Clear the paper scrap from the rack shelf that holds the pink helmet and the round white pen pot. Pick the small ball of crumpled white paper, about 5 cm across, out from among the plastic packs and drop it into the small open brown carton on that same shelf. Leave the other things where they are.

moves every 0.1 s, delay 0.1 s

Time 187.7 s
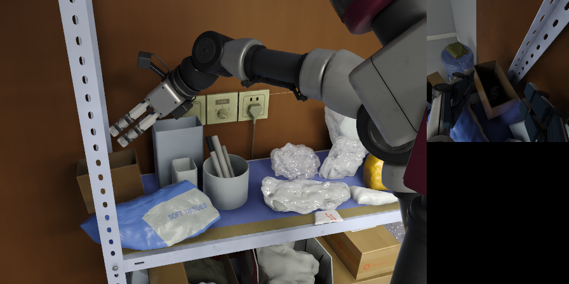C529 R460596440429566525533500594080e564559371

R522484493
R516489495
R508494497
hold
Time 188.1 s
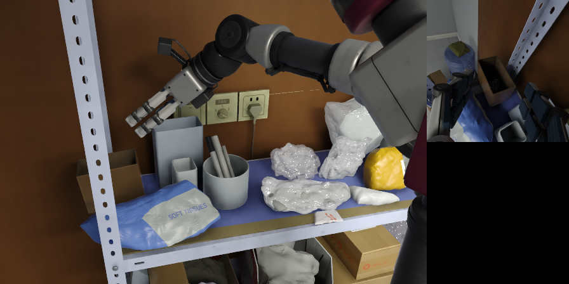C529 R468589437430567525533500594080e572556365

hold
hold
hold
hold
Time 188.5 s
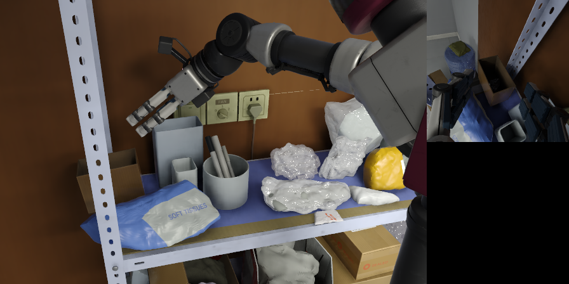C529 R468589437430567524533500594080e572556365

hold
hold
hold
hold
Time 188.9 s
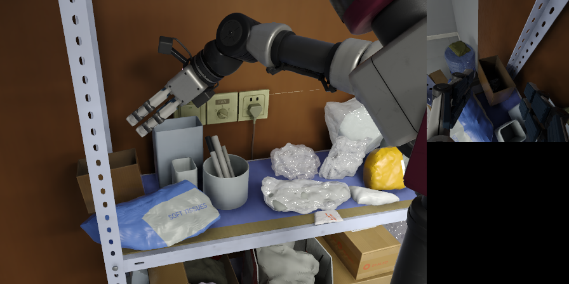C529 R468589437430567524533500594080e572556365

hold
hold
hold
hold
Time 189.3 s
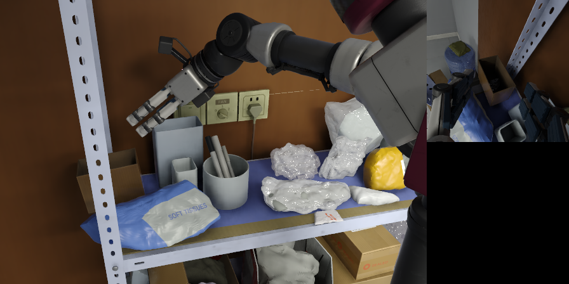C529 R468589437430567524533500594080e572556365

done
